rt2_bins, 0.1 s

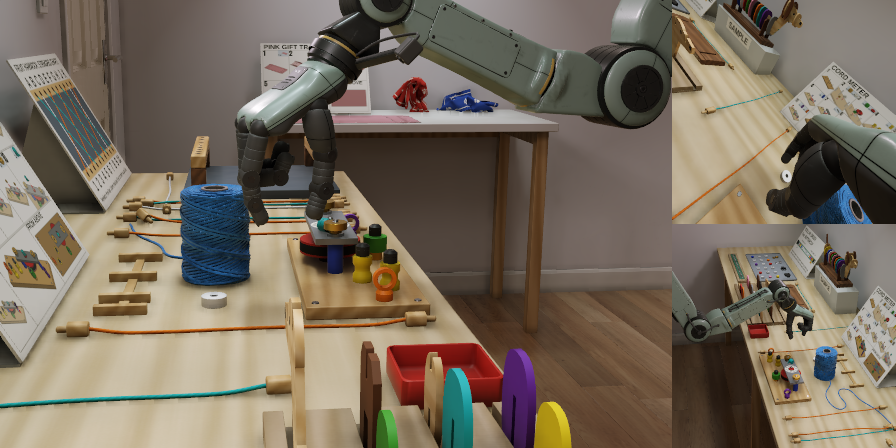R 644 251 124, -1 0 -100, 86 51 -1, 28, tips 19 22 149, 20 88 150, 8 52 90, -13 48 80. Camera 514 1228 318, 7 -97 -21, -100 -8 1

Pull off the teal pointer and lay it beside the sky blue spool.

0 126 116 129 137 134 132 198 127 126 129 126 133 130 128 128 128 128 128 129
